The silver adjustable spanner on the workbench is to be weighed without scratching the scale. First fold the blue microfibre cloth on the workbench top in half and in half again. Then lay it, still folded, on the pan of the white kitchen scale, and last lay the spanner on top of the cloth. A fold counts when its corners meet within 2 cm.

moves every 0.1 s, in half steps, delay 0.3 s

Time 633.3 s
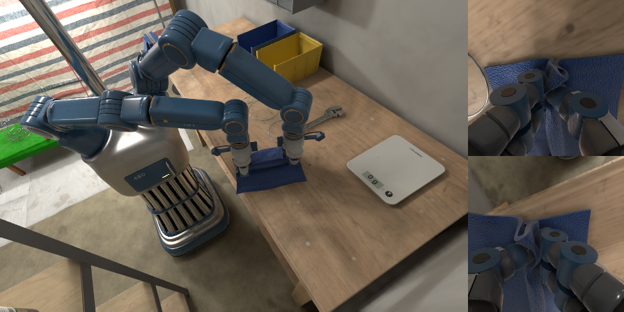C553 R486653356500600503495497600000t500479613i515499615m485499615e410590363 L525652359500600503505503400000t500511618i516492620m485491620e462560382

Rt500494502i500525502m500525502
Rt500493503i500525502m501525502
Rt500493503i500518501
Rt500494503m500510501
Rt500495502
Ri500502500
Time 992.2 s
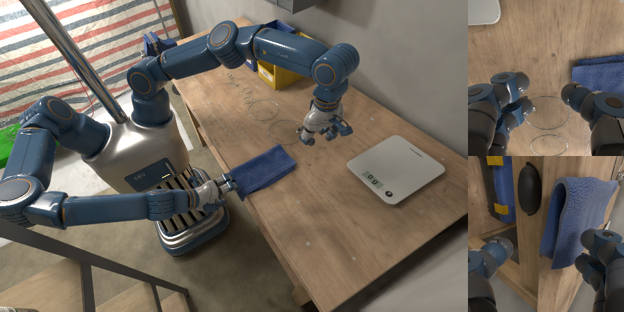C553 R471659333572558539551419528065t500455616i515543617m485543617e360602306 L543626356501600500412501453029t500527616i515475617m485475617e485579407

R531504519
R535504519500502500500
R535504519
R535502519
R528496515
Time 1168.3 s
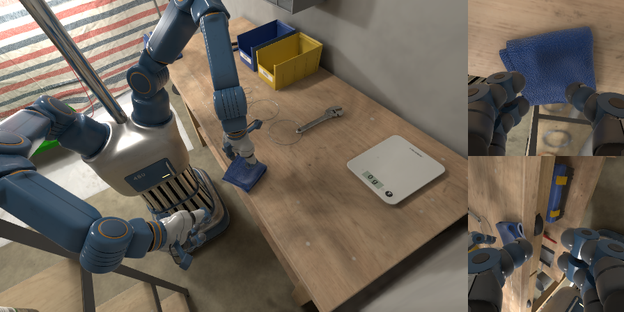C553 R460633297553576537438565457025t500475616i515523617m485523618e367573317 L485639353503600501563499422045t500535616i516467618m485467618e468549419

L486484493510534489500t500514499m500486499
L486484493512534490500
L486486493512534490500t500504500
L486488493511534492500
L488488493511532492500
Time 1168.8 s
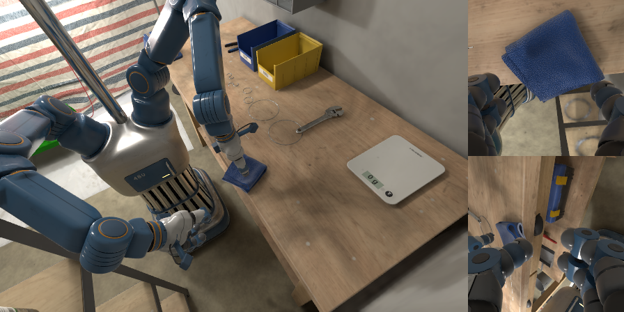C553 R459633297553576537438565457025t500475616i515523617m485523618e367573317 L481635350514599508535503406095t500560616i516442618m485442618e466547415

L488490493513532493500
L488492493514534494500
L489494494514534494500
L489496494514532494500e504510484
L491498495516532495500
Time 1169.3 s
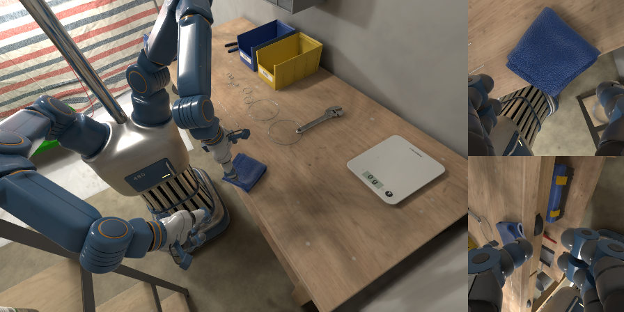C553 R459633297553576537438565457025t500475616i515523617m485523618e367573317 L478632348525596513504512401100t500562616i516440617m485440617e465547411

L493498496518532496500
L491500495517532498500
L491502495517532498500
L493502496517530498500
L494502495519530499500
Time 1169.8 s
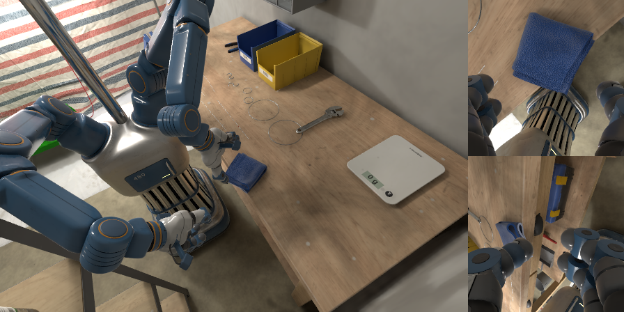C553 R460633297553576537438565457025t500475616i515523617m485523618e367573317 L475631347534592518475528407100t500562616i516440617m485440617e466549406

L493502496519532499500
L493502496518532496500
L493502496518532496500
L493502496519532499500
L493506496520530497500
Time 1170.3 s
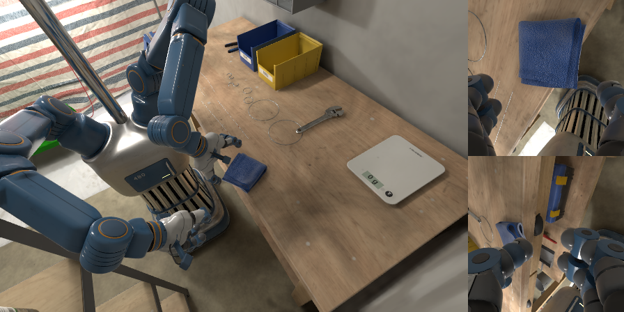C553 R460633297553576537438565457025t500475616i515523617m485523618e367573317 L473632345542588523450543425100t500562616i516440617m485440617e466551401

L493508496518530496500
L493514496519530494500
L493522496521528491500e505524469
L494536495521524486500
L494550495517518484500
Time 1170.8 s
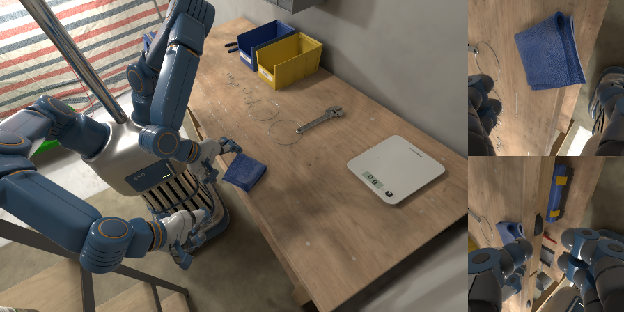C553 R459633297553576537438565457025t500475616i515523617m485523618e367573317 L472634344551582524433556452100t500562616i516440617m485440617e465554395

L495560497515510481500
L496562498511504479500
L496552498507500483500
L498540499503500486500
L500522500
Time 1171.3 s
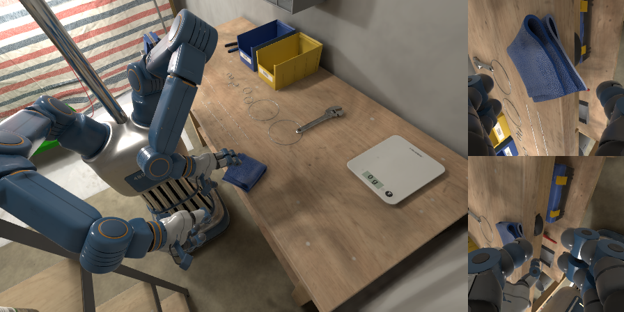C553 R459633297553576537438565457025t500475616i515523617m485523618e367573317 L470647343567569528436572474100t500562616i516440617m485440617e465566380

L499506502501500498500
hold
hold
L517502507
L533506515e518504518
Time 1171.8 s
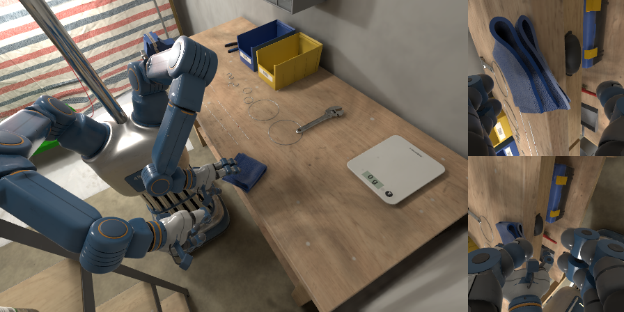C553 R459633297553576537438565457025t500475616i515523617m485523618e367573317 L470654342572562530442578476100t500562616i516440617m485440617e464570375

L542508520
L540506519500502500500
L535502519
L530498516
L519490510
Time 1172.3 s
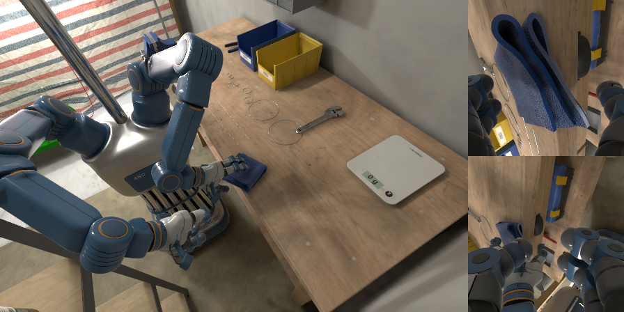C553 R460633297553576537438565457025t500475616i515523617m485523618e367573317 L478655346572562530442578476100t500562616i516440617m485440617e468570380

L508482506
L497476501
L493474496
L495474497
L498474499499500502500
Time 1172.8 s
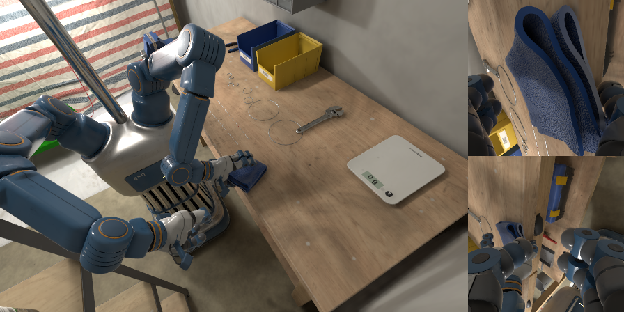C553 R459633297553576537438565457025t500475616i515523617m485523618e367573317 L482652348573562529442578476100t500562616i516440617m485440617e469567384

L499476502498500504500
L501480503498500504500
L500488500
hold
hold
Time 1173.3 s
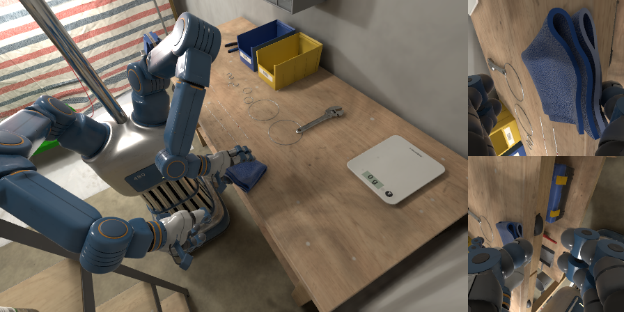C553 R459633297553576537438565457025t500475616i515523617m485523618e367573317 L482646348571564528441577476100t500562616i516440617m485440617e467562387

hold
L501502503499498506500t500497500i500504500m500503500
L501502503497498510500t500492500i500509500m500509500e510502515
L501500503497500510500t500488500i500513500m500512500
L499500502497500510500t500488500i500513500m500512500
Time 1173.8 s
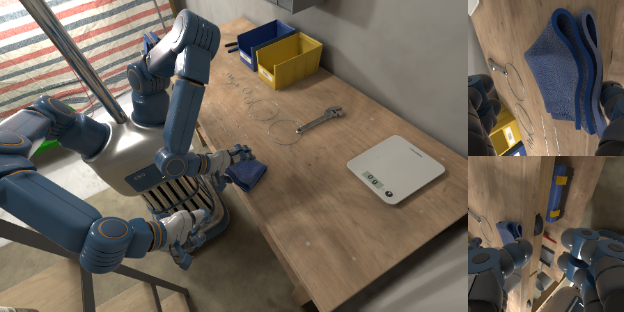C553 R459633297553576537438565457025t500475616i515523617m485523618e367573317 L482646348570566529439575475099t500562616i516440617m485440617e468561388

L500500500495500509500t500489500i500513500m500512500
L500500500495500509500t500489500i500513500m500512500
L500500500495500509500t500488500i500512500m500512500
L500500500495500509500t500488500i500511500m500512500
L499500502497500510500t500492500i500505500m500505500
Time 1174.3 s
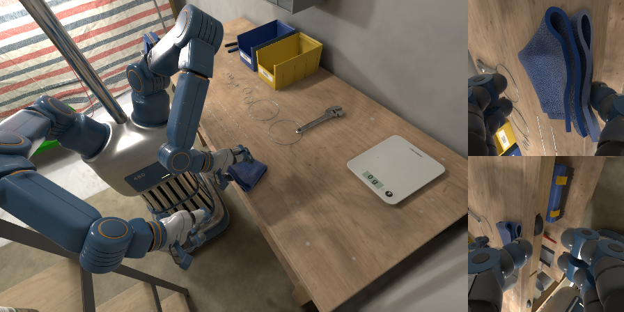C553 R459633297553576537438565457025t500475616i515523617m485523618e367573317 L482646348564573526433569473068t500547616i516457617m485456617e469560392

L499500502497500510500t500494500i500505500m500505500
L500500500495500509500t500497499i500502500m500502500
L502500501495500509500t500493498i500506499m500506499
L499502502497500510500t500498500i500501500m500501500
L499502502496500512500t500494499i500504499m500504499
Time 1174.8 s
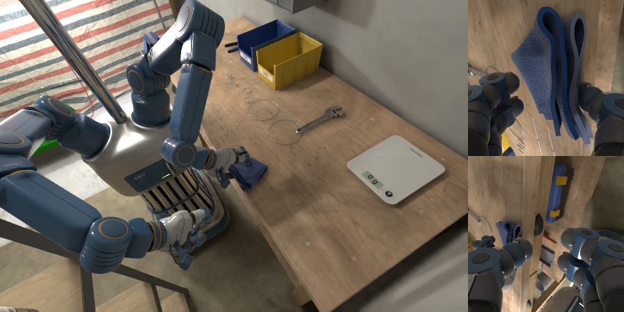C553 R460633297553576537438565457025t500475616i515523617m485523618e367573317 L482646348557579524427562470047t500536616i516466617m485466617e470559396

L500500500494500511500t500501501i500499501m500500501
L501500503495500509500
L501500503495500509500
L500500500497500510500t500502500m500499500
L498500499497500510500
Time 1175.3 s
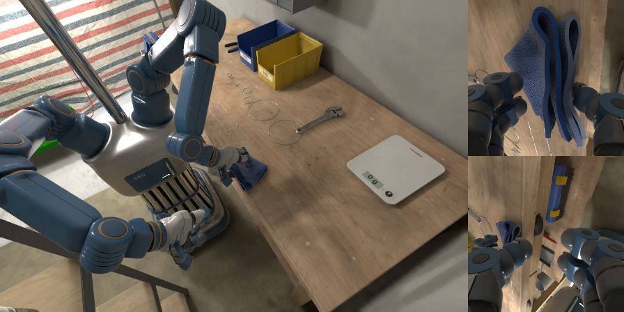C553 R459633297553576537438565457025t500475616i515523617m485523618e367573317 L482646348549585521422553468041t500532616i516468617m485468618e471558400

L499500502495500509500
L499500502497500505500
hold
hold
hold
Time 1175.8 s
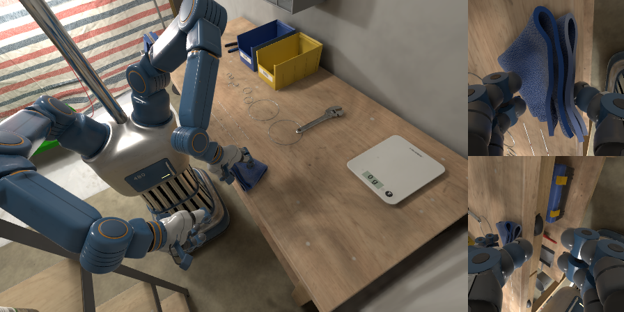C553 R459633297553576537438565457025t500475616i515523617m485523618e367573317 L482647348543589518418546467044t500534616i516468618m485467618e472557403

Li500501500m500501500
L500500500498500504500t500495500i500506500m500506500
L498500499497500505500
L498500499497500505500t500495500i500506500
L497502501496500507500t500495500i500506500m500506500
L497502501496500507500t500495500i500506500m500506500
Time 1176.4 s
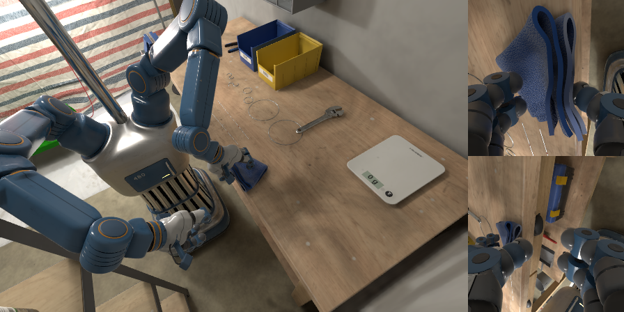C553 R459633297553576537438565457025t500475616i515523617m485523618e367573317 L482647348541590517417544466038t500532616i516471618m485470618e472557403

L497502501496500507500t500495500i500506500m500506500
L498502499496500507500t500495500i500506499m500506499
L496500498497500505500t500495500i500507499m500506499
L496500500498500504500t500495500i500506500m500506500
L496502500t500495500i500505500m500505500
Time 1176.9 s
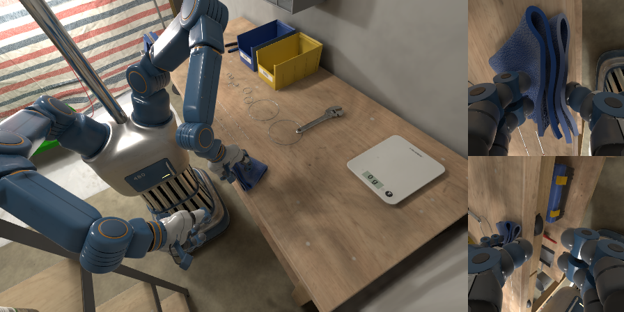C553 R459633297553576537438565457025t500475616i515523617m485523618e367573317 L481648348535593514414538465025t500525616i516478618m485478618e473557406

L496502500499500502500t500495500i500505500m500505500
L494502499t500495500i500507503m500506500
Lt500494500i500507502m500507502
L500500500501500503500t500494500i500509500m500507502
Lt500494499m500508500
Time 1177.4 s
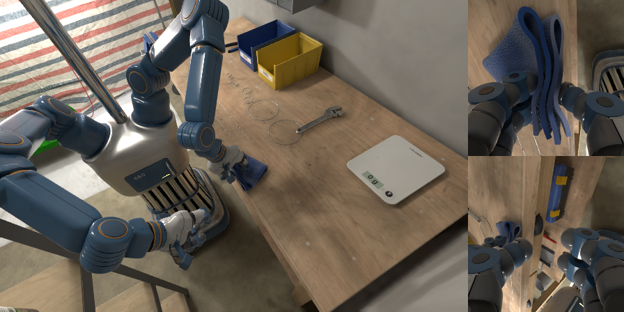C553 R460633297553576537438565457025t500475616i515523617m485523618e367573317 L480648347533594513413535464012t500519616i516485619m485484618e473557406

Lt500492499
L499498502t500497498i500507497m500507498
Lt500496498i500502499m500504499
Lt500490494i500508496m500507497
Lt500484491i500512494m500511494
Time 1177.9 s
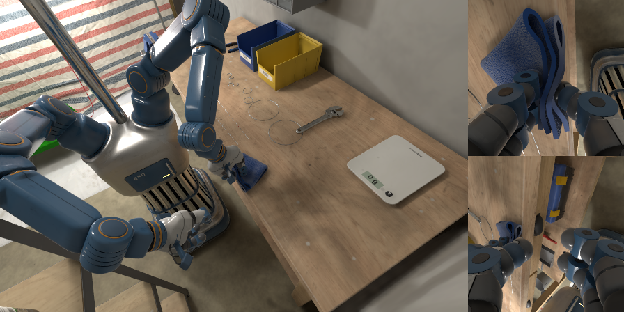C553 R459633297553576537438565457025t500475616i515523617m485523618e367573317 L480648347532594513413534464005t500516618i515488621m485488621e473557406

L500498500t500481488i500516492m500515492
L498486499502500492500
L497472501504500484500
L497458501507500479500
L498450499511500474500
L501444498511502470500e479484480
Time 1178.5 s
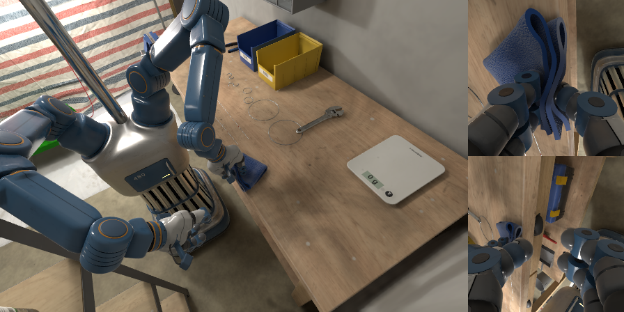C553 R460633297553576537437565457025t500475616i515523617m485523618e367573317 L480646347535592514414538465002t500515617i515490620m485491620e471556405

L504440500512506468500e479484484
L508436502512508468500
L512436502511510467500
L522440500511514467500
L533446502511516467500
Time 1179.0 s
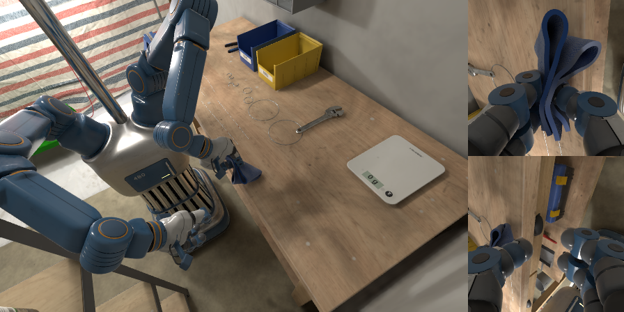C553 R460633297553576537438565457025t500475616i515523617m485523618e367573317 L481632347558578521427562472002t500515617i515490620m485490620e465550401

L554454501507520470500
L572466502505524473500
L586476500503526477500t500484490
L595484500501526480500
L598488499500528482500e513500539
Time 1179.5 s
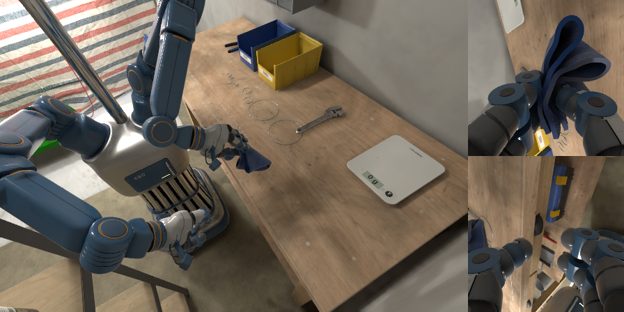C553 R459633297553576537438565457025t500475616i515523617m485523618e367573317 L491617347581556516445583488001t500514617i515490620m484490620e461545404

L598488499500528482500e516504538
L597490501499526484500
L595494500499524486500
L596496498499520488500
L596500498498518490500
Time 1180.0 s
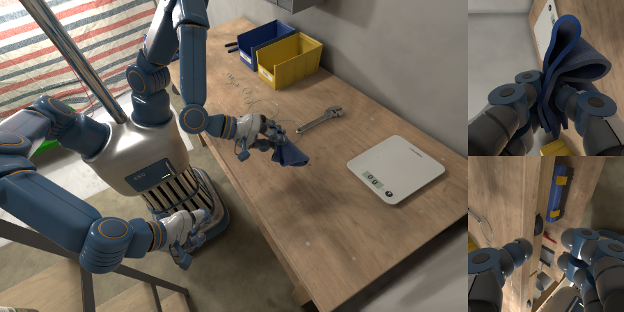C553 R460633297553576537438565457025t500475616i515523617m485523618e367573317 L517613347591540495460591501001t500514617i515490621m484490620e464546413

L593504499499516493500
L590506500498512495500
L591506498497510496500e532536508
L590510500499510497500
L590512500499510497500
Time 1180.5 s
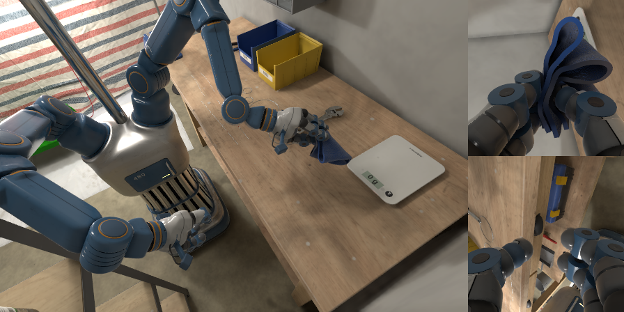C553 R460633297553576537438565457025t500475616i515523617m485523618e367573317 L542613346593532480469595507001t500514616i515489621m483490620e470551416

L589510499498508499500
L589510499498508499500
L590510497499508497500
L590510500498508499500
L589510499498508499500
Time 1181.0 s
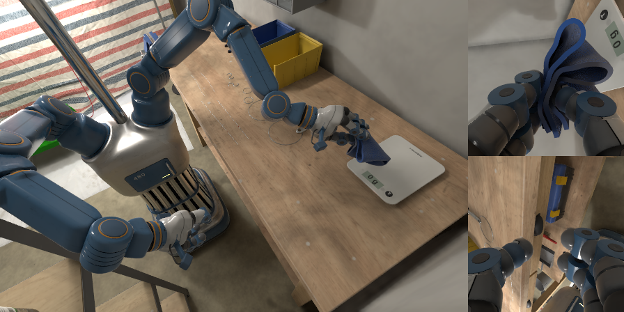C553 R459633297553576537438565457025t500475616i515523617m485523618e367573317 L567615346592529473472596508001t500514616i515489621m483491620e478562415

L589510499499508497500
L582510498498508499500
L565508500498506499500
L546504499
L522500498498502499500
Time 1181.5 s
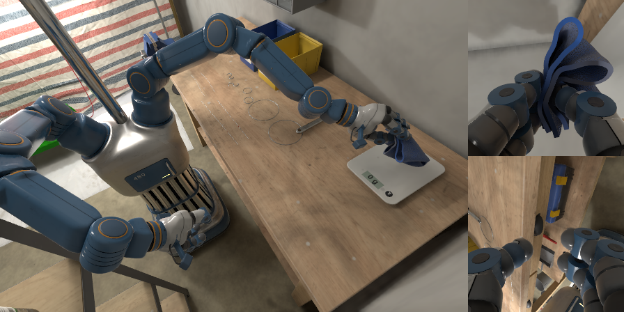C553 R459633297553576537438565457025t500475616i515523617m485523618e367573317 L591618346590528466474596510001t500514616i515489621m483491620e485579408

hold
L502498501
hold
hold
hold
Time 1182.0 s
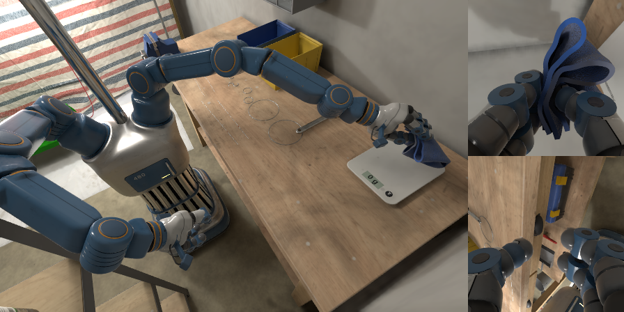C553 R459633297553576537438565457025t500475616i515523617m485523618e367573317 L599619345589527464475596510001t500514616i515489621m483491620e486586403

hold
hold
hold
hold
hold
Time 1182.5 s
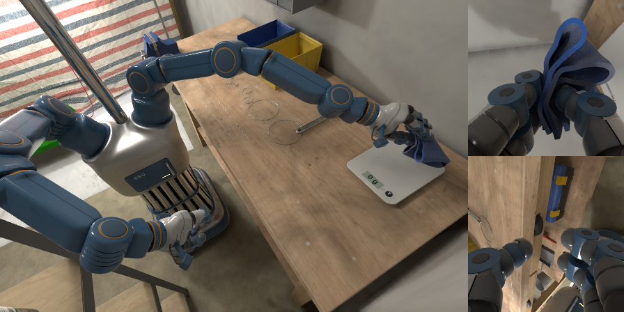C553 R460633297553576537438565457025t500475616i515523617m485523618e367573317 L600619345589527464475596510001t500514616i515489621m483491620e486586403

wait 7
L501520503
L503542504
L505556503
L502554501499500497500
L489544494
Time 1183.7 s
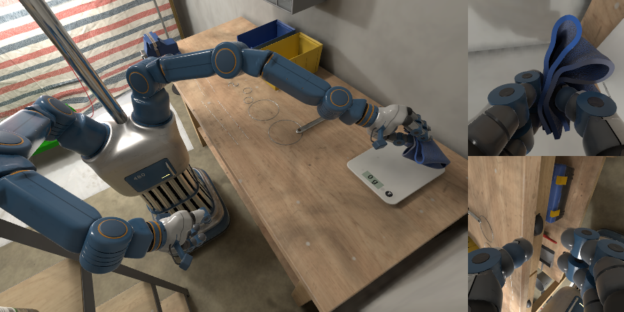C553 R459633297553576537438565457025t500475616i515523617m485523618e367573317 L600624346589527464475596510001t500514616i515489621m483491620e487590403

L481532490e505514516
L476524485e502504513
L476520485e502502510
L476516485
L479516489
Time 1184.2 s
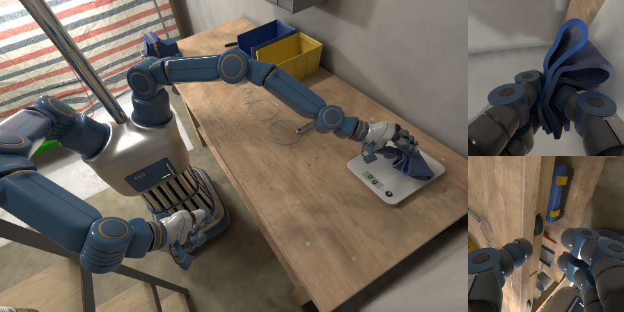C553 R459633297553576537438565457025t500475616i515523617m485523618e367573317 L597635344589526464475596510001t500514616i515489621m483491620e489596406

L488508493
hold
hold
hold
L503480506
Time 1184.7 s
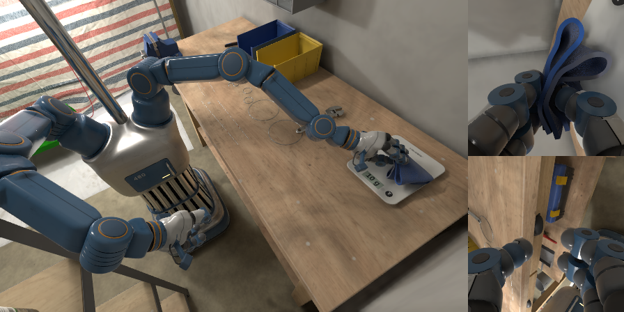C553 R460633297553576537438565457025t500475616i515523617m485523618e367573317 L593638341590526464476596510001t500514616i515489621m483491620e489596407

L510462512
L517452520
L523452530501500503500
L528466546501498503500
L532480560500496500500
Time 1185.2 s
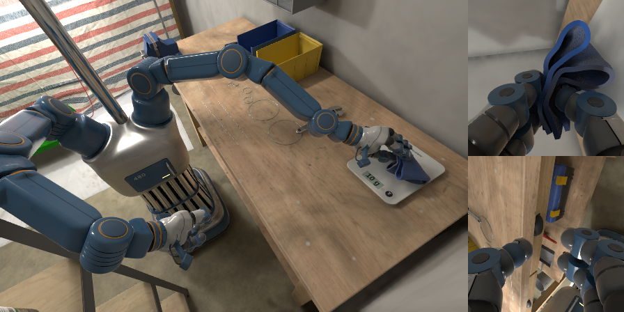C553 R459633297553576537438565457025t500475616i515523617m485523618e367573317 L595632343590526464476597510001t500514616i515489621m483491620e488592408

L533494567500494500500
L532498564
L522514543500496500500
L512528520
L500532491496498500500
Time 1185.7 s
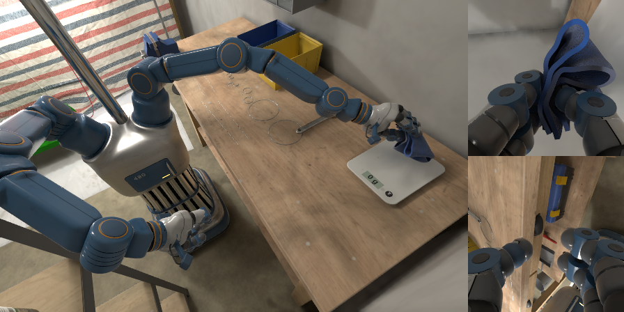C553 R460633297553576537438565457025t500475616i515523617m485523618e367573317 L603627358590528467474596509001t500514616i515489621m483491620e489591412

L492524476493500501500
L488518467492500503500
L486512463492500503500
L485512460489500503500
L487508461489500503500
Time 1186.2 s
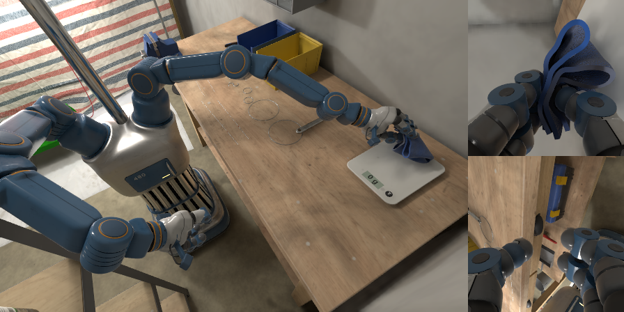C553 R460633297553576537438565457025t500475616i515523617m485523618e367573317 L603634356590527467473596505001t500514616i516489621m483491620e490597411

L487508464488500505500
L486508466486500506500
L486506466484500505500
L490504468484498505500
L490504472486498506500
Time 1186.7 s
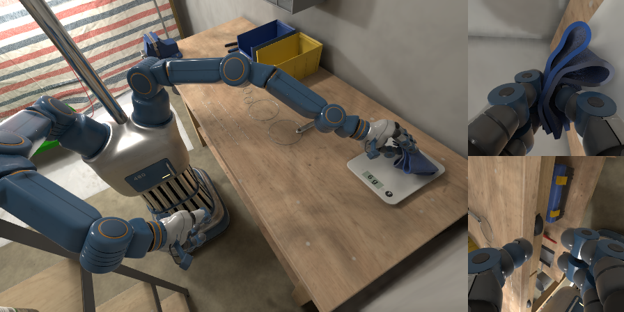C553 R459633297553576537438565457025t500475616i515523617m485523618e367573317 L600637346589527464469595494001t500514616i516490621m484491620e489600406

L492502477488500505500
L495500488492500503500
L497500496
hold
hold
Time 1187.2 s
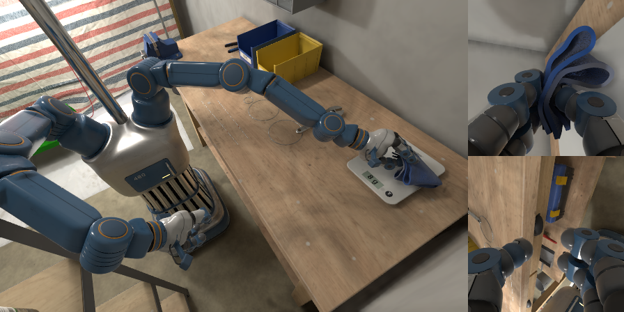C553 R460633297553576537438565457025t500475616i515523617m485523618e367573317 L597638339589527462465592483001t500514617i516490621m484491620e488603403

hold
hold
hold
L501496503
hold
hold
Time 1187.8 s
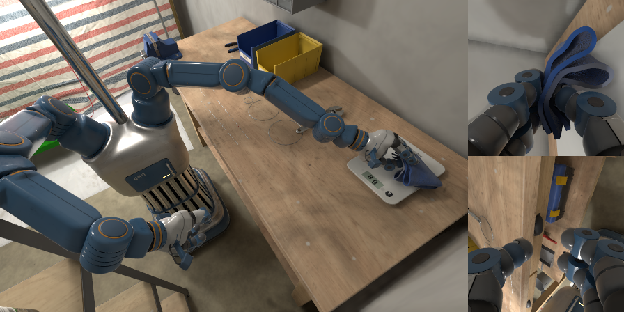C553 R460633297553576537438565457025t500475616i515523617m485523618e367573317 L597638339589527462465592483001t500514617i516490621m484491620e488603403

hold
L498502499
L497512501502500501500
L496524503503500504500
L492522507505502507500e504500509
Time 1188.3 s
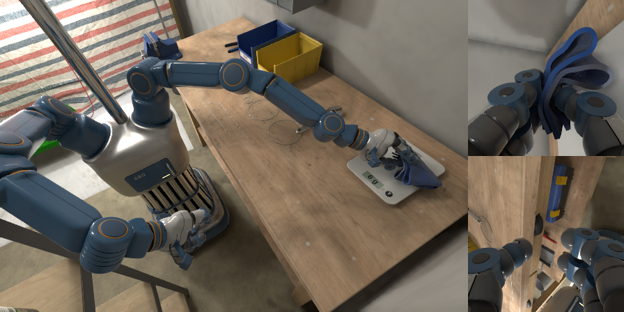C553 R460633297553576537438565457025t500475616i515523617m485523618e367573317 L597638339589527462465592483001t500514617i516490621m484491620e488603403

L488516514511502510500
L485508519514502512500
L483508520516502513500
L484504521518504514500
L485504524519504515500
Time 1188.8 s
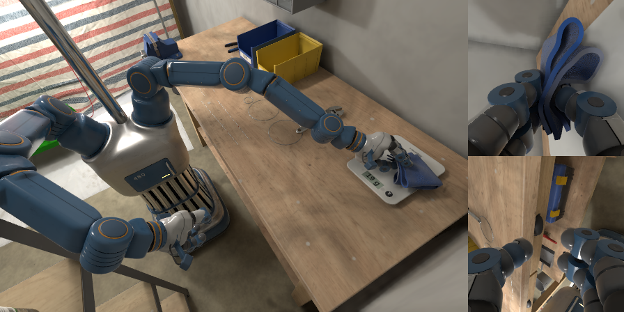C553 R460633297553576537438565457025t500475616i515523617m485523618e367573317 L596643341586534463459591489001t500514617i516490620m484491620e488599404

L485504524522506514500
L484506521522508514500m501513493
L484506517520508513500
L487506516519508510500
L489506512516508508500
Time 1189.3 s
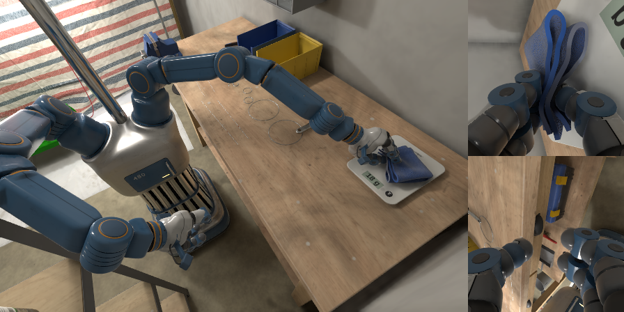C553 R459633297553576537438565457025t500475616i515523617m485523618e367573317 L592645347580551467448585507001t500514617i516490620m483491620e487589403

L492504511512506507500
L495502506509504505500
hold
hold
hold
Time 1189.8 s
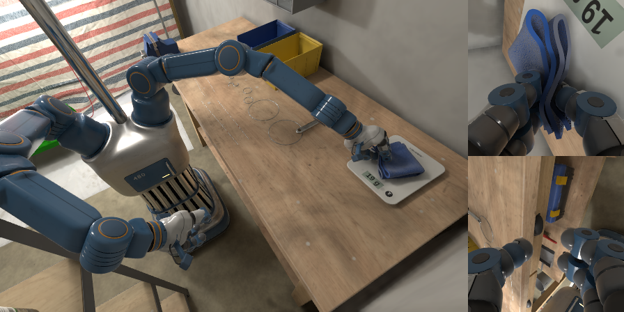C553 R460633297553576537438565457025t500475616i515523617m485523618e367573317 L589646351573562471443579523001t500514617i515490620m483491620e488589407

L500494500497500494500
L500492500495500488500
L500490500494500486500
L499492502494500486500e491478486
L498494504495500488500e495486497
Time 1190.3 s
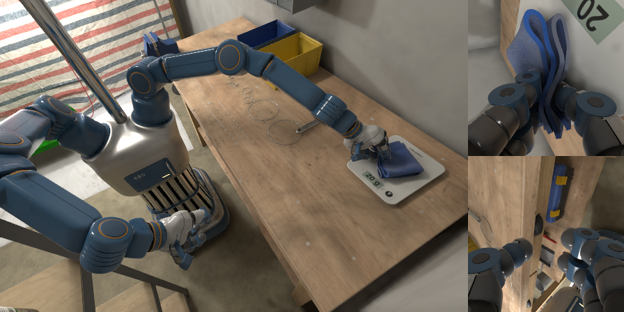C553 R460633297553576537438565457025t500475616i515523617m485523618e367573317 L589646350575560470445580522001t500514617i515490620m483491620e487587407

L498498504493500487500e502498513
L497496501491500482500
L500490500490500477500
L502486501489500474500
L503486499489500474500
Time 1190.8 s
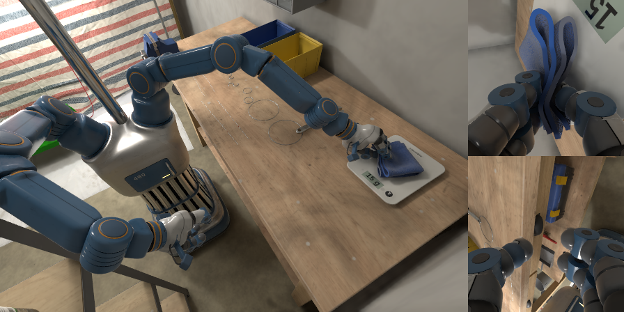C553 R459633297553576537438565457025t500475616i515523617m485523618e367573317 L589645351581548467456588518001t500514617i515490621m483491620e487585409

L501490498491500479500
L500494500494500486500
L499496502497500492500
hold
hold
